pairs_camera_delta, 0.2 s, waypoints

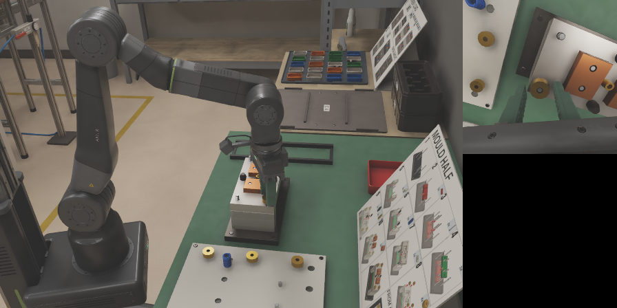R 85 94 1055, 7 85 53, -23 -50 84, 36. Camera 742, -7 -85 -53

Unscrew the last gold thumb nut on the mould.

position x=+0 y=+6 z=+3 rotation rx=+0.1 ry=+1.2 rz=+0.8 grip=-36
